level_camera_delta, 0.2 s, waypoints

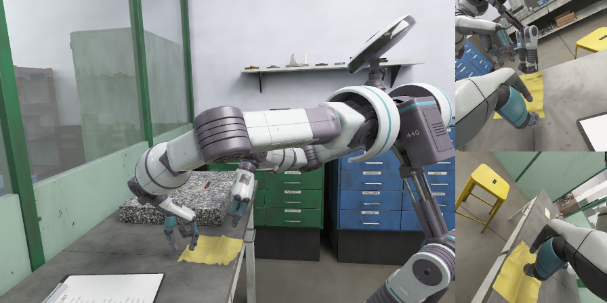R 12 446 1056, -30 95 7, -21 1 -98, 17, tips 21 32 153, 23 84 154, 9 55 93. L -169 514 1007, 1 100 -9, -99 0 -14, 17, tips 22 -32 153, 23 -84 155, 9 -54 93. Camera 1401, -1 19 98, 100 4 0

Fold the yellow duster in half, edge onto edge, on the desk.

R500501500500500500501t500500500i500500500m500500500 L503489510501482500500t500500500i500500500m500500500
